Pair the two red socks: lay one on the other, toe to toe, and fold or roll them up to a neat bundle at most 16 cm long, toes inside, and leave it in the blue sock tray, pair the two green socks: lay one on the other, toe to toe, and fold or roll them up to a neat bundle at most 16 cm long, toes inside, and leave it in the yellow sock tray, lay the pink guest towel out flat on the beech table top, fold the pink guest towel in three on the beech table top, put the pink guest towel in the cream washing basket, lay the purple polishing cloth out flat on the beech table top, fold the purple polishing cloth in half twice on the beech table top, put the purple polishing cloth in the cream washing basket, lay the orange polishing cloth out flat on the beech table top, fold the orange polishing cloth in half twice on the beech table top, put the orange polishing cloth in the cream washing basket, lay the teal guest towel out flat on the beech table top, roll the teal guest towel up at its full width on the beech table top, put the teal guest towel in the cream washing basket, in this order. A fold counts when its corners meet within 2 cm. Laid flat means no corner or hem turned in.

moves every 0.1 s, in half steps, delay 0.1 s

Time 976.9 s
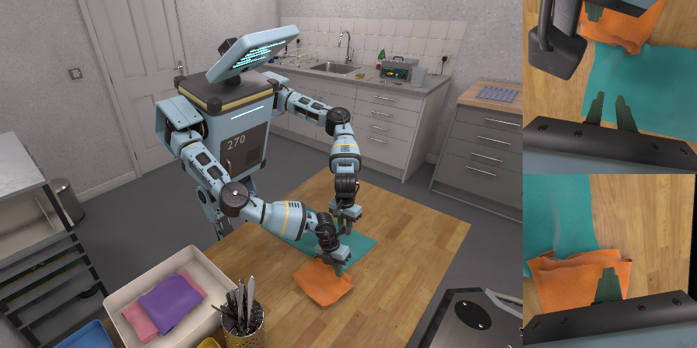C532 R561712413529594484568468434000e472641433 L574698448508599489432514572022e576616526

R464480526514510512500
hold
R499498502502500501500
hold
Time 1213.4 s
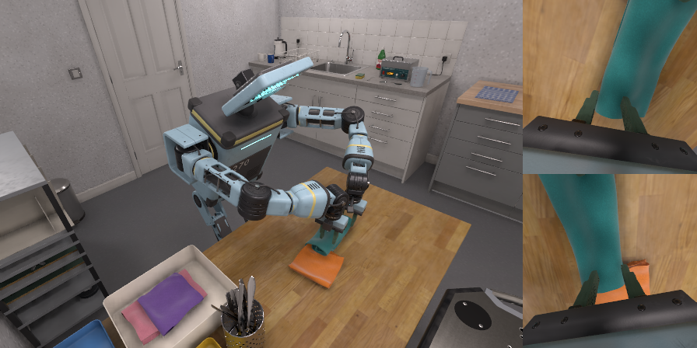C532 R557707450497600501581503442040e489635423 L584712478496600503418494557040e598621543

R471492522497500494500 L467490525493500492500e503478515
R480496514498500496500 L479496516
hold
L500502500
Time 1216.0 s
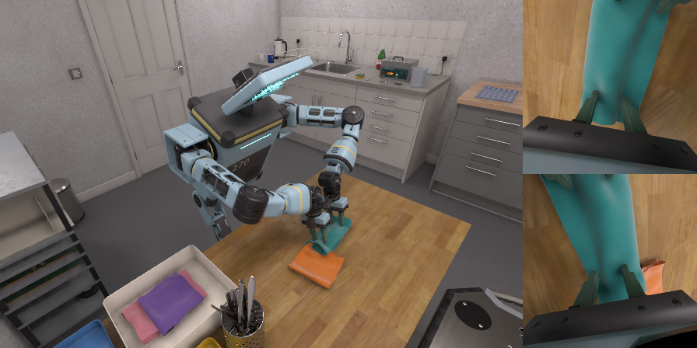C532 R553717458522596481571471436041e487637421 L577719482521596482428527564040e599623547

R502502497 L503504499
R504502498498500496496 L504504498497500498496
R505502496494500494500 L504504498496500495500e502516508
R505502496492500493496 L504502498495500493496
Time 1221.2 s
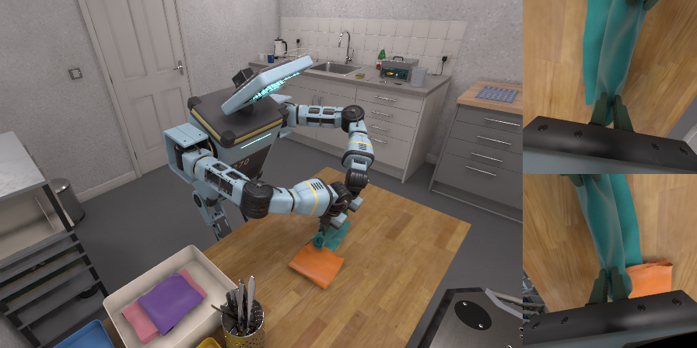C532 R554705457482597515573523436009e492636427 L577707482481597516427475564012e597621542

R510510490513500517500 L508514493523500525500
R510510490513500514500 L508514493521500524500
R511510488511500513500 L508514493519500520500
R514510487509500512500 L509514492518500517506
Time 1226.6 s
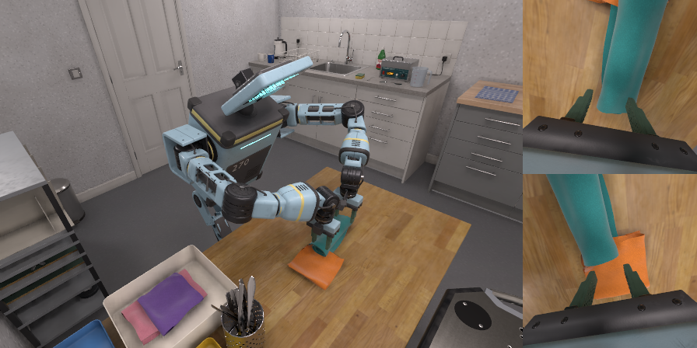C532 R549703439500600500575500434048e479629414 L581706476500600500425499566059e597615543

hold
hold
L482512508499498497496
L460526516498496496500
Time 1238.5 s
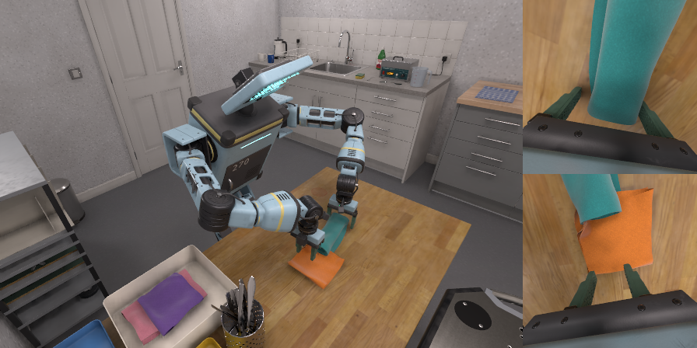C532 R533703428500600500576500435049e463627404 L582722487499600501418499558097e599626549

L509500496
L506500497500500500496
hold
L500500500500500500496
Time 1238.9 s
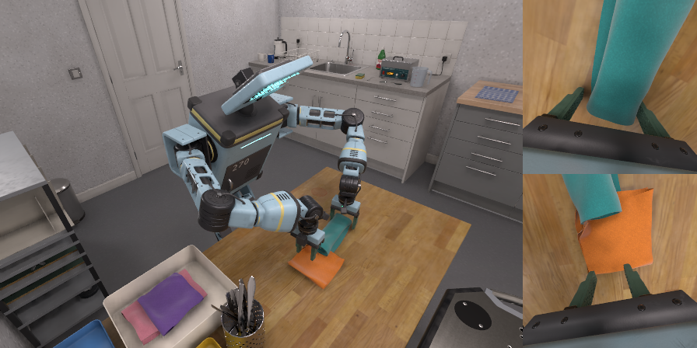C532 R533703428500600500576500435049e463627404 L584722486499600501418499558089e599626549

hold
L500500500498500499496
hold
L500500500500500500496
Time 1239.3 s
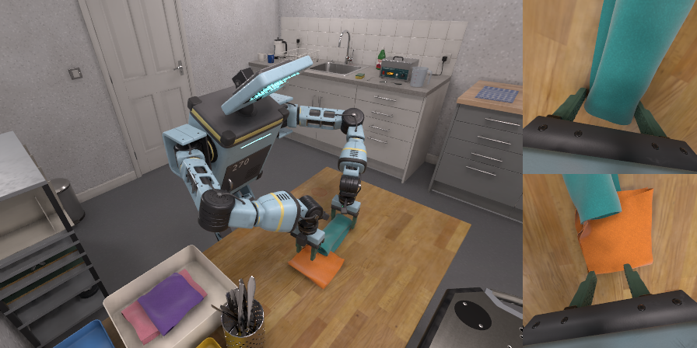C532 R533703428500600500576500435049e463627404 L584722486499600500418499558081e599626549

hold
L500500500500500500496
hold
L500500500500500500496
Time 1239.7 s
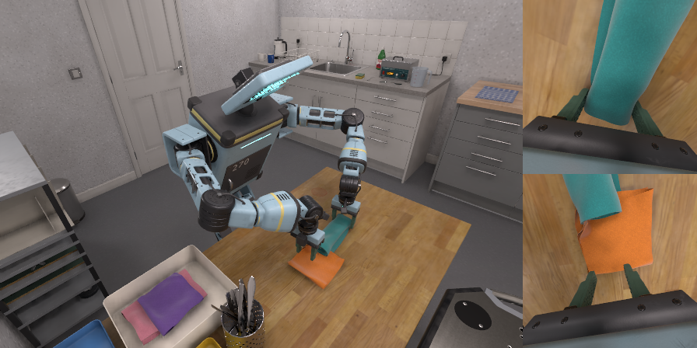C532 R533703428500600500576500435049e463627404 L584722486499600500418499558073e599626549

hold
L500502500500500500496
hold
L500500500500500500496
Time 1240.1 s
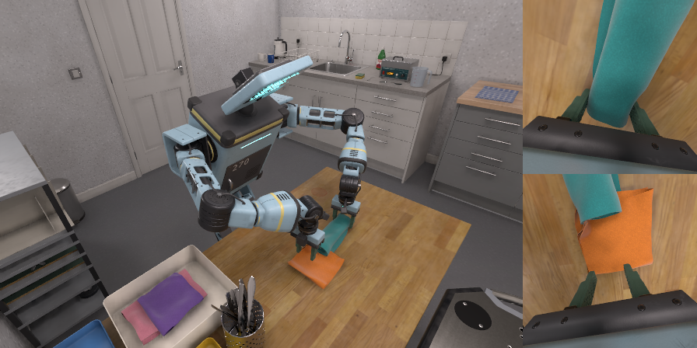C532 R533703428500600500576500435049e463627404 L584722486499600500418499558066e599626549

hold
L500500500500500500497
hold
hold
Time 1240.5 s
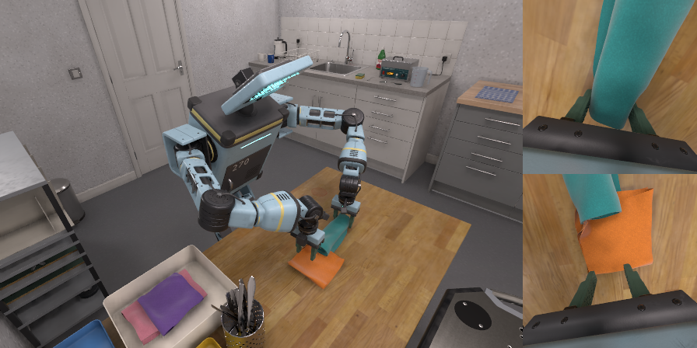C532 R533703428500600500576500435049e463627404 L584722486499600500418499558059e599626549

hold
hold
hold
L500500500500500500517
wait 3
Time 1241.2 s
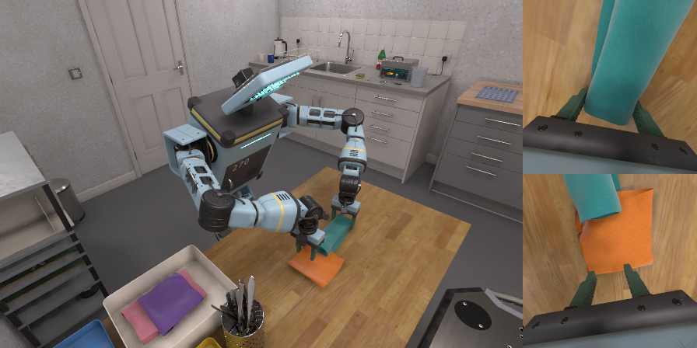C532 R533703428500600500576500435049e463627404 L584722486499600500418499558076e599626549

L500500500500500500518
hold
L498492499500500500511
L499478497
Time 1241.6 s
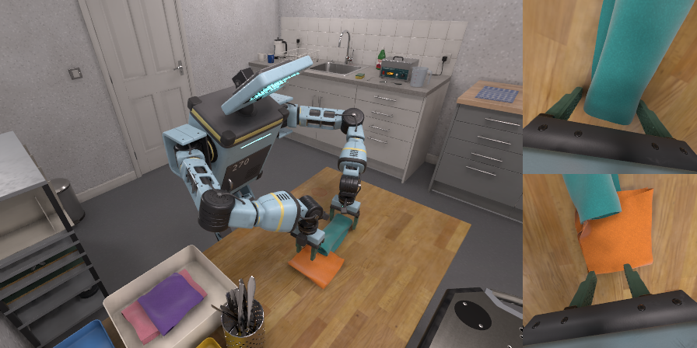C532 R533703428500600500576500435049e463627404 L584722486499600500418499558100e599626549

L499464495
L495456493
L492464493e499476497
L496482495
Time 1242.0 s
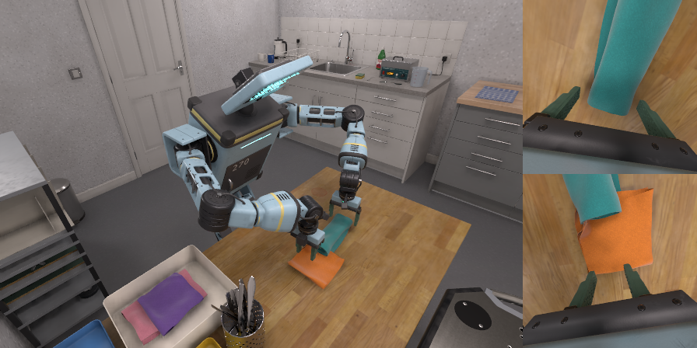C532 R533703428500600500576500435049e463627404 L583714485499600500418499557101e599623550

L498496499
hold
hold
R499500497500512500504 L498496499
R499500495500526500500 L498492496500502500504
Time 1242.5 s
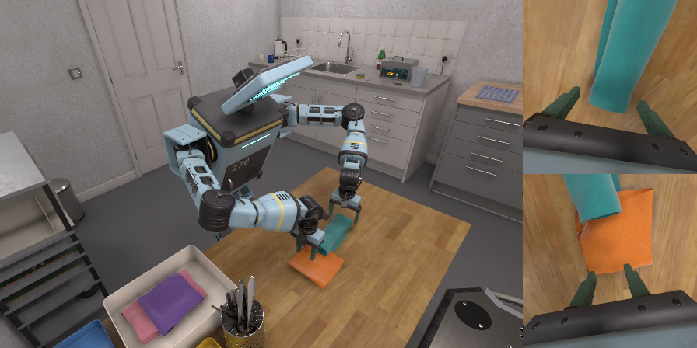C532 R533703428500600500576500435049e463627404 L583713484499600500418499558101e599621550

R499500495502532501500 L497490494
R499502495502532501500 L495490493
R497502494502532501500 L493488492501502498500
R495504493500532500500e495496497 L490488490
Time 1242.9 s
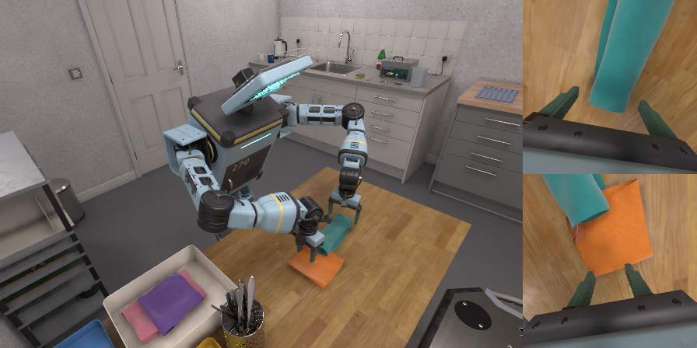C532 R533703427499600501560501420053e463628404 L582711483499600500419499558105e599620549

R496504491500532500503 L488490489500502500500
R498504492502530501500 L489490487
R500506493503530499497 L488490484500502500500
R500508493501532498500 L487494483500502500500
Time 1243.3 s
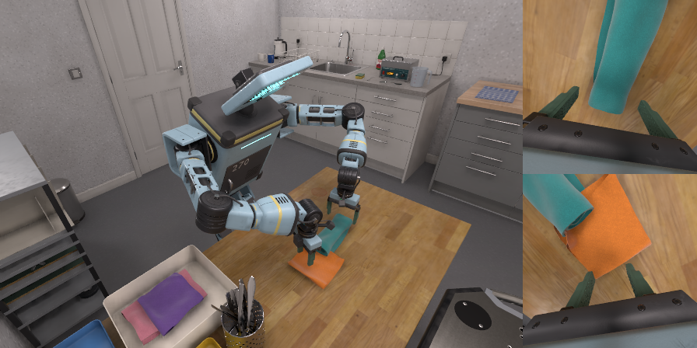C532 R532704425499600502540502408056e462628403 L580709481500600501420499560105e598619547

R498510492500532500500 L484496484
R498510492500530500500 L482494483500502500500
R499510495502530501500 L483496481
R499510495502532501500 L483498481
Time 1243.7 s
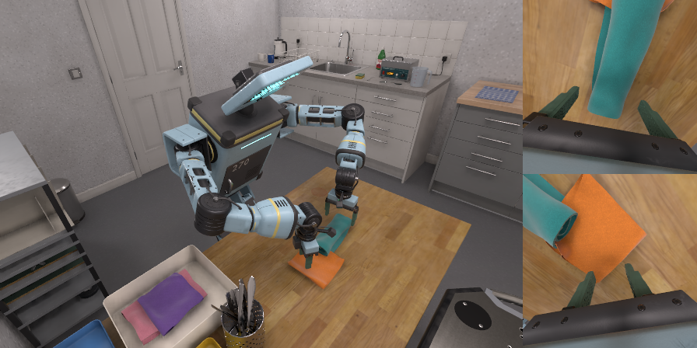C532 R532706423500600502518502402053e460630403 L576707477500600501420499561105e597619543

R499512495500532500504e500500500 L485500482500502500500e491496479
R499512495500532500500 L485500482
R500510496500532500500 L485502482500502500500
R500512496502532501500 L484506484
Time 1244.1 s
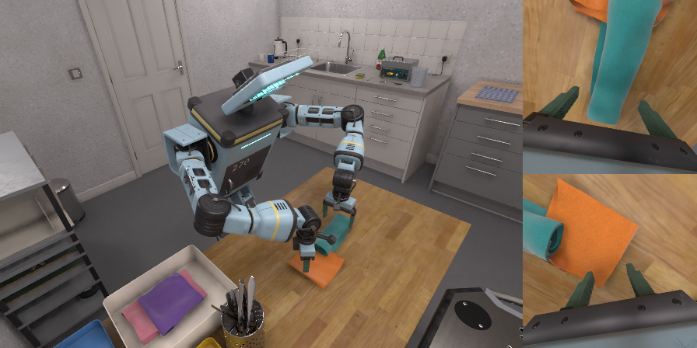C532 R532708422501600503497503400057e460630403 L574707474500600501421499561105e595619538

R500512496503530499500 L485506482500502500500
R500510496501530498500 L487508483
R499510497500532500503 L486508485500502500500
R501510498500532500500 L488510489499502502503
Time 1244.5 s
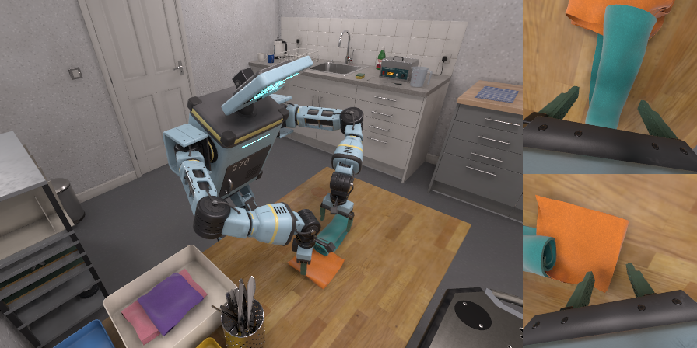C532 R532711421501600504471504405057e459632403 L570708469500600501422499562105e594620534

R501510498502530501497e500502500 L490512490
R501508498502530501500 L492512491500502500500
R501506498500532500500 L493512492
R501506498501532498500 L497512494
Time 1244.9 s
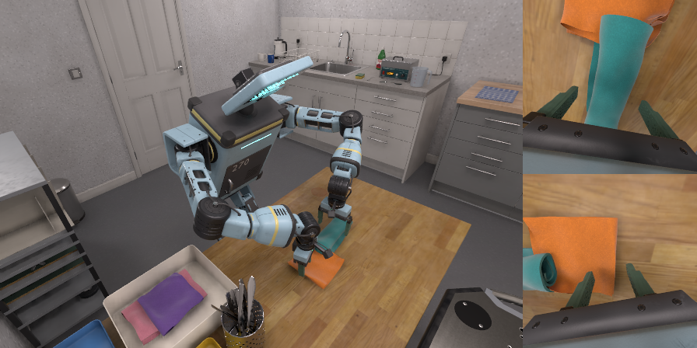C532 R532713421502600504449505414057e459633403 L568711467499600501423499563108e592622531

R500506500501532498500 L498512496500502500500
R500504500502528501500 L498510496
R501502498502518501500
R501502498500506500504
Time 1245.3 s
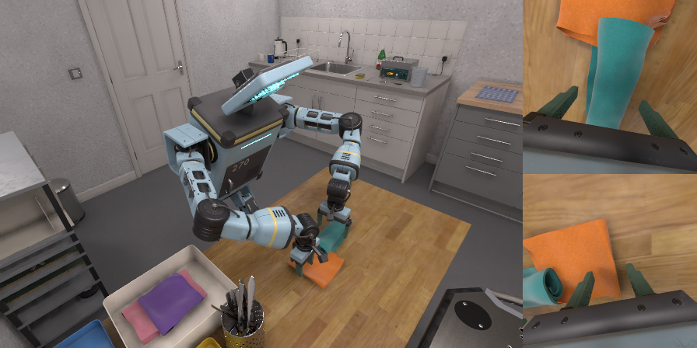C532 R532714420503600504431505428057e459635403 L567713466499600501423499564108e592624530

hold
R499500502500500500497
hold
R500500500
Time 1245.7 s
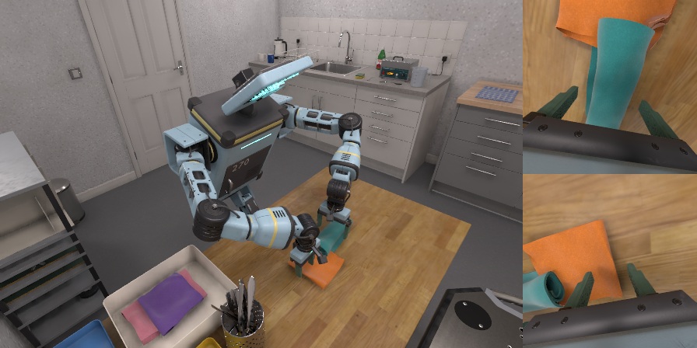C532 R532714420503600504429505430060e459635403 L567713466499600501423499564108e592624530

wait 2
R500508500 L500512500
R500516500 L499522502e497506494
R500524500e505506503 L499532502
R499526502 L500532500
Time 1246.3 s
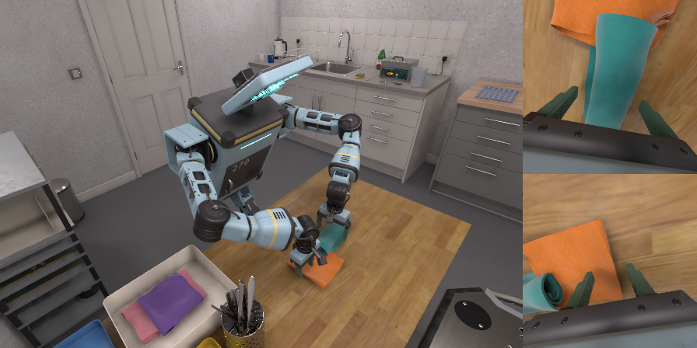C532 R532717420503600505429505430058e459636403 L567717466499600501424499564108e591625529

R499524502 L499532502
R499524502500500500496 L498526499498500499496
R502514504 L498514499
R504506505501500498496 L500504500500500500496
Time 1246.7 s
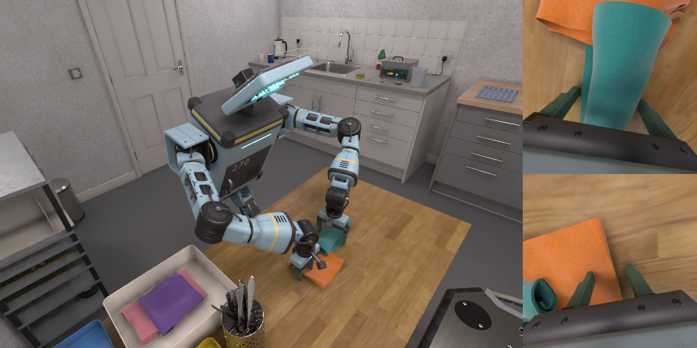C532 R532721421503600504429505430055e460638404 L567722466500600501423499564104e590629528

R506500506
R508502507502500497496 L500500500500500500496
R508502507504500498500
R508502507504500498496 L500500500500500500496
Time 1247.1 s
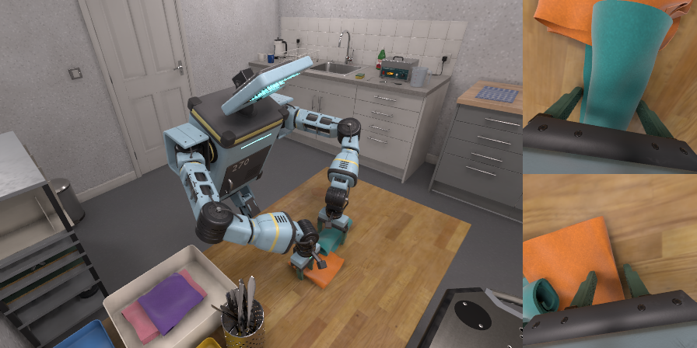C532 R533722421504600505428507430048e460639404 L566723466500600501423499564096e590629528

R508502509505498496500
R510502510505498496496 L503500499500500500496
R510504510506500494500
R510504510507500492496 L500500500500500500496
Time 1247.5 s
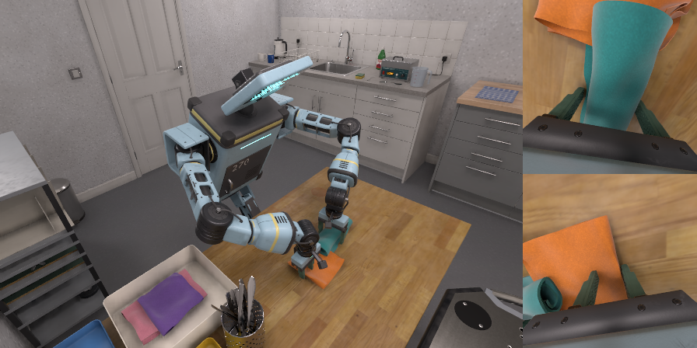C532 R534721423506600507429509430041e460639404 L566723466500600501424500564089e590629528

R512504511510498490500
R510504510510498490496 L500500500500500500496
R512506511509500492500
R510506510507500492496 L503500499500500500496
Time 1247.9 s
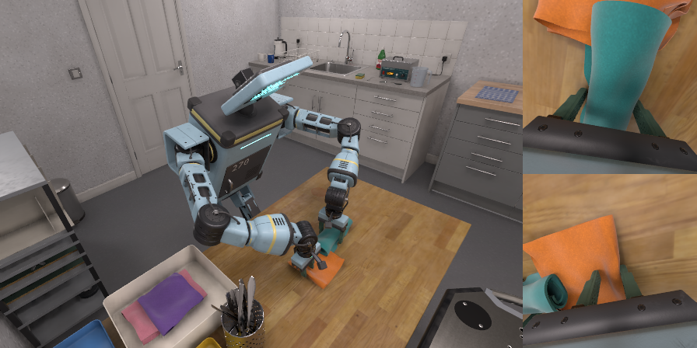C532 R535721423511599511429515431035e458640404 L566723466500600501423500564081e590629528

hold
R508506507504498498496 L503502499500500500496
hold
R504506505504500498496 L500500500500500500496
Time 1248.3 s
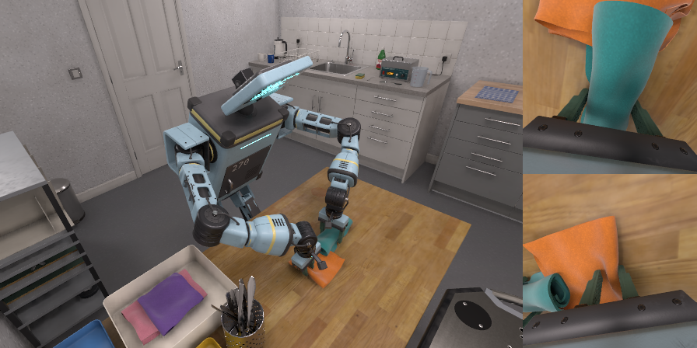C532 R536721424512598513430518431029e458641404 L567723466500600500423500564073e590629528

L500500500
R502506504502500497496 L500500500500500500496
hold
R502506504501498498496 L502500501500500500496
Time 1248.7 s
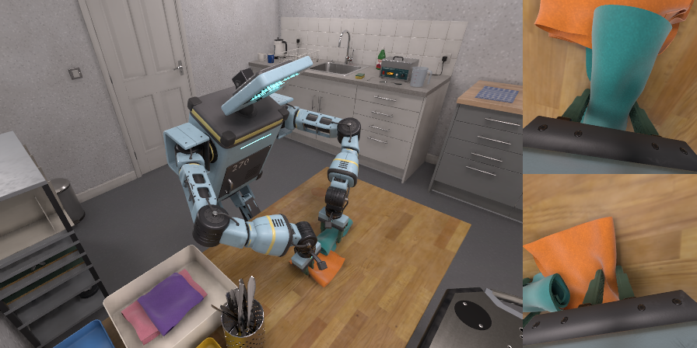C532 R536721424514598514430519432021e458641404 L566723466500600500423500564065e590629528

hold
R502506501502500501496 L501500498500500500496
hold
R502504501501500498496 L500502500500502500496
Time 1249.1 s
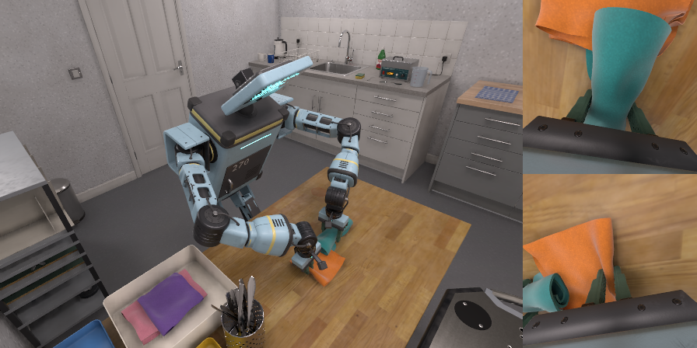C532 R536721425513598514430519431015e458641404 L566723466500600500423500564057e590629528

R502504501501500498500
R502504501501500498496 L500500500500500500496
hold
L501500498500500500496
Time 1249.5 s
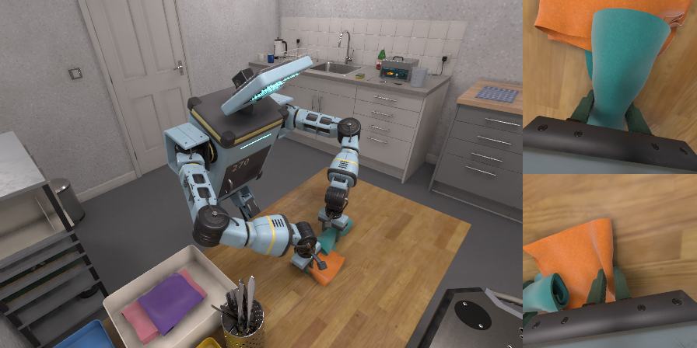C532 R536721425514598514430520431014e457641404 L566723466500600500424500565050e590629528

hold
L502502501499500502496
hold
L500500500500500500497
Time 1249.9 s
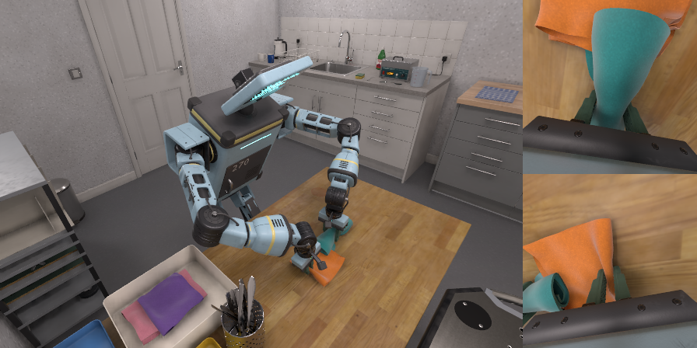C532 R536721425514598514430520431014e457641404 L567723466500600500424500565042e591629528

hold
hold
hold
L501502498502500501496
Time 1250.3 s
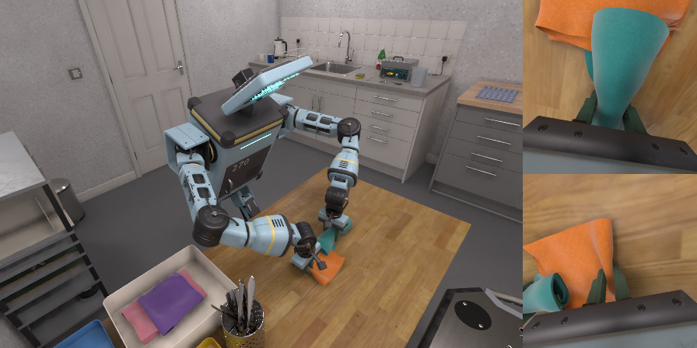C532 R536721425514598514430520431014e457641404 L566723466500600500424500565040e591629528

hold
L500502500500500500496
hold
L502502501500500500497
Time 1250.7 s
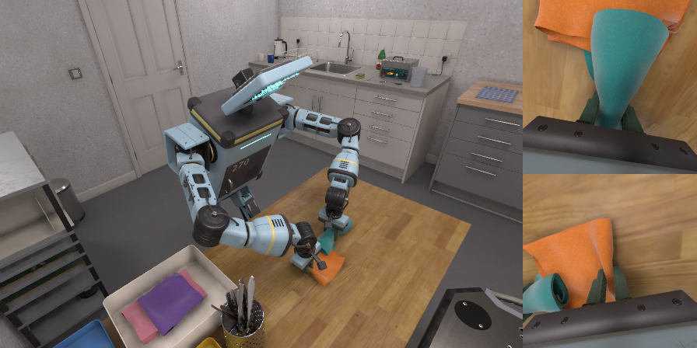C532 R536721425514598514430520431014e457641404 L566723466500600501424500565033e590629528

hold
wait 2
L500500500
R500494504 L499490502
R499482506 L497478501500500500503
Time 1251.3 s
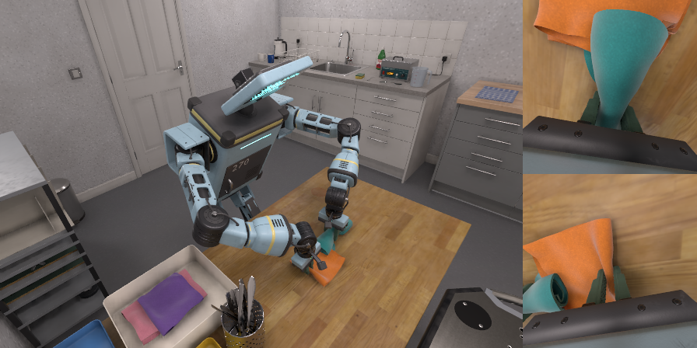C532 R536721425514598514430520431014e457641404 L566722466500600501424499565031e590629528

R497468505 L495468501
R494460506e495472493 L492462502500500500496
R494458506 L493458505
R494456506 L494456506e505468507
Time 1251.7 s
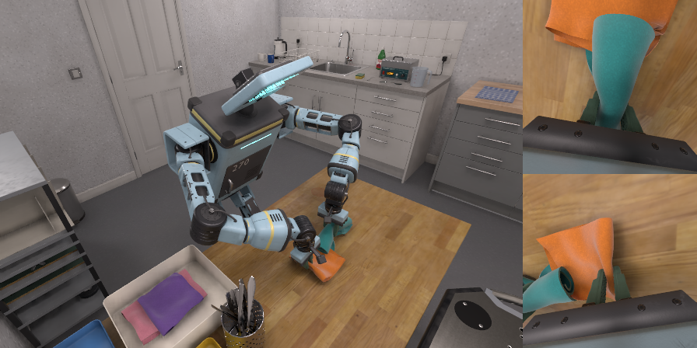C532 R536714426514598514430520432014e456638403 L565715467500600501424500565031e591625529

R494458506 L495458504
R495460504 L494460503
R497466505 L494466503
R497474505 L497476505500500500504
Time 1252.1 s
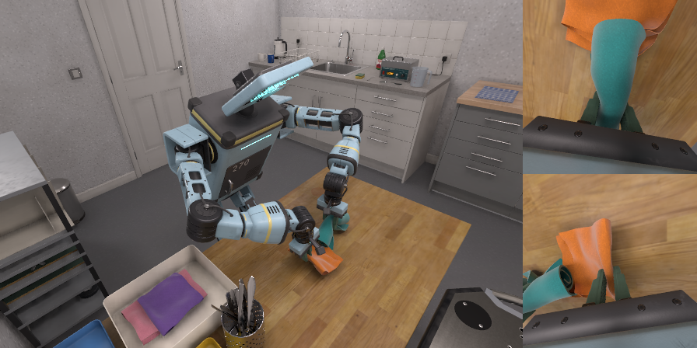C532 R535707427514598514430520432014e454633401 L564707467500600500424500565031e592619531

R499486502 L499486502
L500494500500500500496
hold
L500500500
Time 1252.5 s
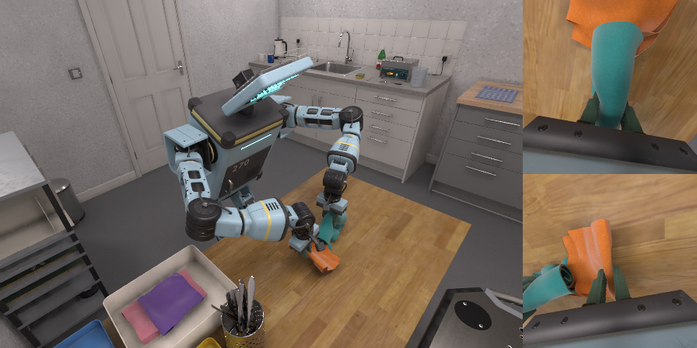C532 R534703428514598514430520432014e454632401 L564704468500600500424500565032e593617532

hold
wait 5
R491492504 L491494504
R482484508 L483486506
R476480509 L475478507
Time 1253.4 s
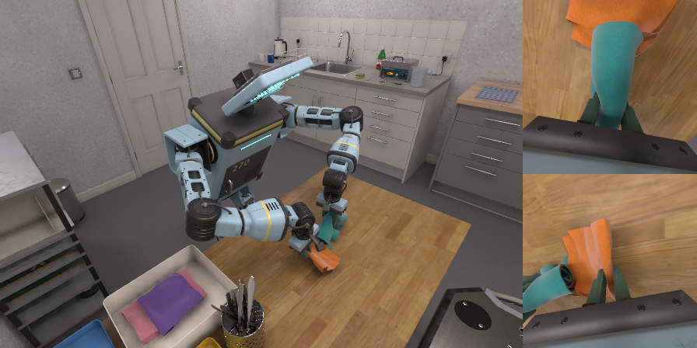C532 R534703428514598514430520431014e453632401 L563704468500600500424500565032e593617532

R473480510e481482493 L472476509
R470476512 L470476512e497478501
R467474513 L469476514
R462472513 L466472515
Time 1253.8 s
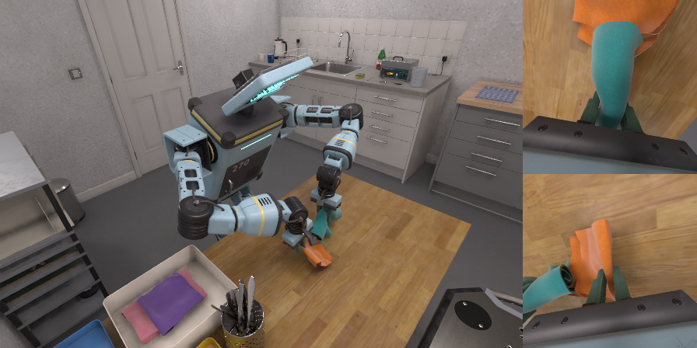C532 R528698430514598514430520431014e448628399 L557699470500600500424500565032e592614532

R460472514 L460470516
R461466512 L459466515
R461466515 L459466515
R460466516 L459464515e493472496
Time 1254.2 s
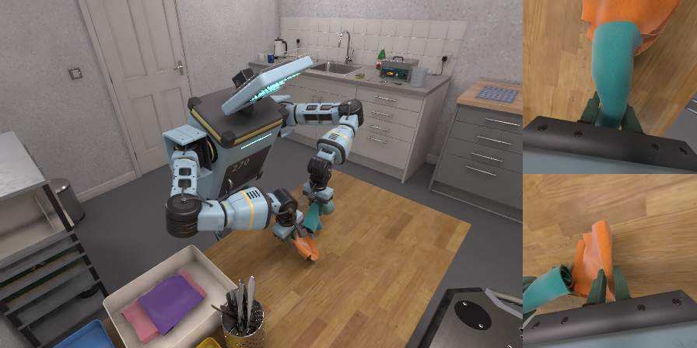C532 R521692433514598514430520432014e441625398 L550693473500600500424500565032e591610532

R459464515 L459464515
R458464517501500503500 L459464515
R458462517 L457462514
R459466518 L459466515
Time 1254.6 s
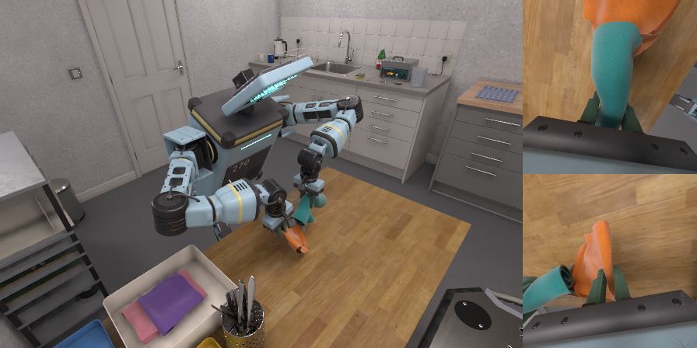C532 R511684437514598514430520432014e433621397 L540685477500600500424500565032e589604530

R463468516e469480501 L461468515e486474492
R466472515 L462472513
R467474513 L464474514
R469476510 L468476511
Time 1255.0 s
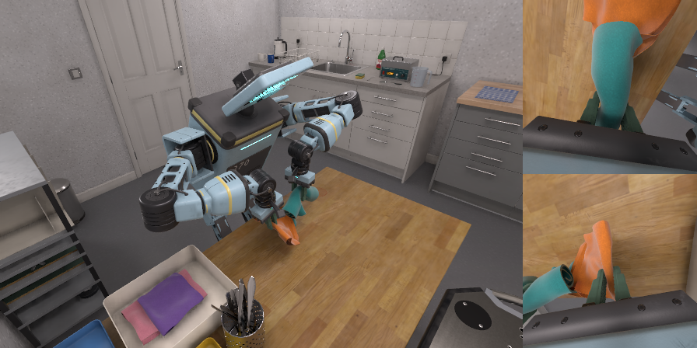C532 R503677440514598514430520432014e427618397 L532678480500600500424500565032e587599528

R472478509 L471476511
R476480509 L476480509
R480482507 L482484508
R489490503 L490490506
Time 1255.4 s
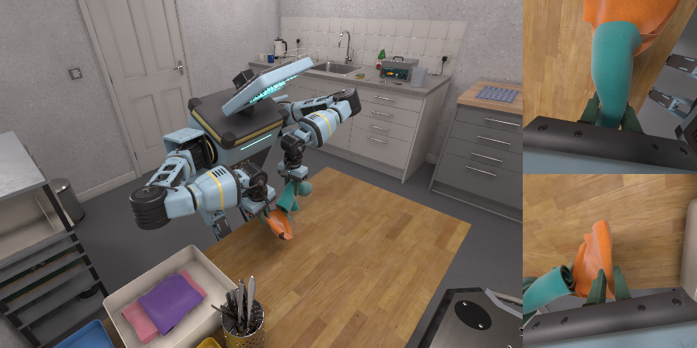C532 R497672442514598514430520432014e421616397 L526673482500600500424500565032e584596527

hold
hold
R500500500
hold
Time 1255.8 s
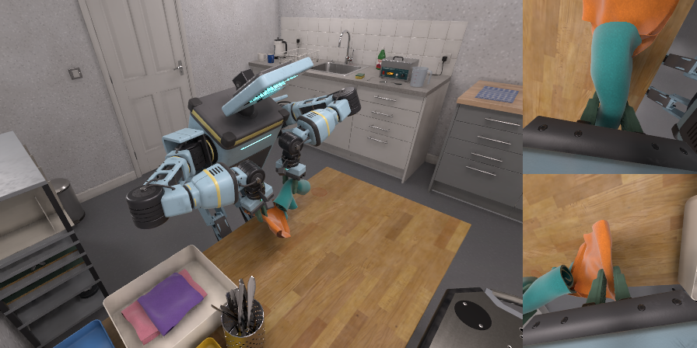C532 R495671443513598514430520432014e420616398 L524671483500600500424500565032e584595526

hold
hold
R500498500
hold
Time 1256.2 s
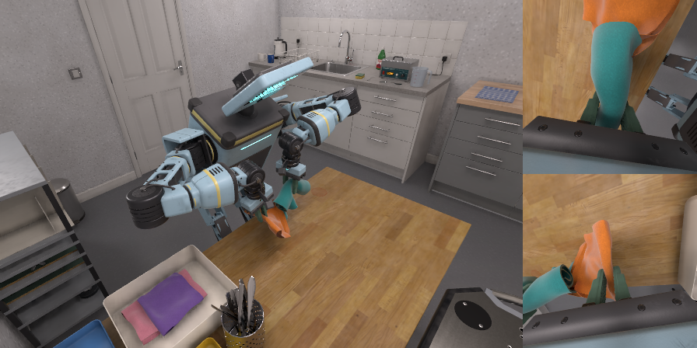C532 R495670443513598514430520432014e420616398 L524671483500600500424500565032e584595526

hold
hold
hold
hold
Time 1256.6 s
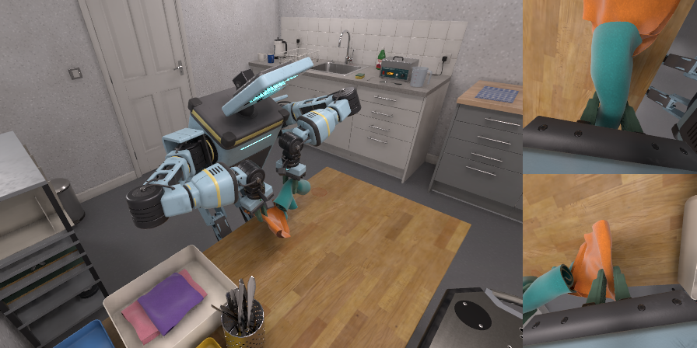C532 R495670443513598514430520432014e420615398 L524672483500600500424500565032e584595526

hold
hold
hold
hold
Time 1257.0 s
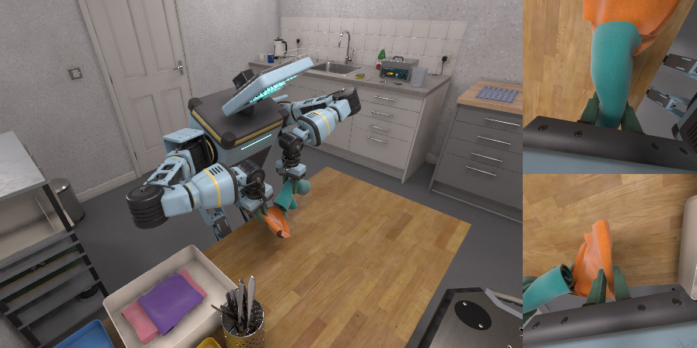C532 R495670443513598514430520432014e420615398 L524672483500600500424500565032e584595526

hold
hold
hold
B499498500
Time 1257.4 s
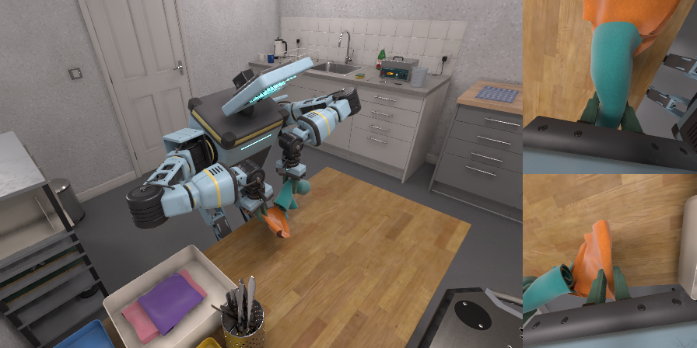C532 R495670443513598514430520432014e420615398 L524672483500600500424500565032e584595526

B499496500
L498500499 B499495500
B499494500
B499493500
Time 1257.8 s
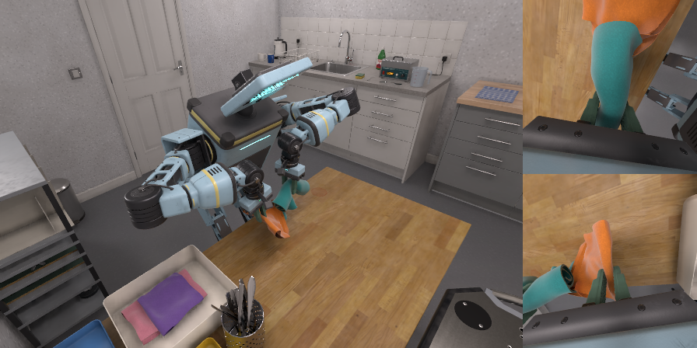C532 R494670442513598514430520432014e419615397 L523671482500600500424500565032e583595526

B499492500
B498491500
R500500500 B498490500
B498490500
